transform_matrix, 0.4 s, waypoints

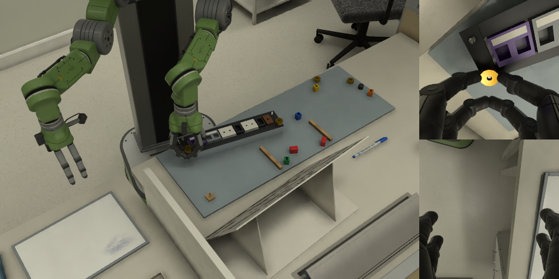R 407 -429 92, 0 0 -100, 97 25 0, 126, tips 18 -74 147, 18 74 147, -18 74 147, -18 -74 147. L 487 -95 65, 13 -6 -99, 42 91 0, 16, tips 19 16 145, 18 -16 145, -18 -5 143, -18 5 143. Base. Camera 1370 -361 1129, -63 24 -74, 37 93 -2
right matrix: -0.255 0.967 0.002 0.407 0.967 0.255 0.002 -0.429 0.001 0.003 -1.000 0.092; gripper: 0.126; thumb: 0.018 -0.074 0.147; index: 0.018 0.074 0.147; middle: -0.018 0.074 0.147; ring: -0.018 -0.074 0.147
left matrix: -0.898 0.420 0.128 0.487 0.417 0.907 -0.056 -0.095 -0.139 0.003 -0.990 0.065; gripper: 0.016; thumb: 0.019 0.016 0.145; index: 0.018 -0.016 0.145; middle: -0.018 -0.005 0.143; ring: -0.018 0.005 0.143
base: 0.000 0.000 0.000

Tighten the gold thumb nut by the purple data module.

right matrix: -0.255 0.967 0.002 0.407 0.967 0.255 0.001 -0.428 0.000 0.002 -1.000 0.092
left matrix: -0.852 0.510 0.120 0.486 0.505 0.860 -0.067 -0.096 -0.137 0.004 -0.991 0.066; gripper: 0.002; thumb: 0.019 -0.011 0.129; index: 0.018 0.025 0.118; middle: -0.018 0.028 0.118; ring: -0.018 -0.028 0.118
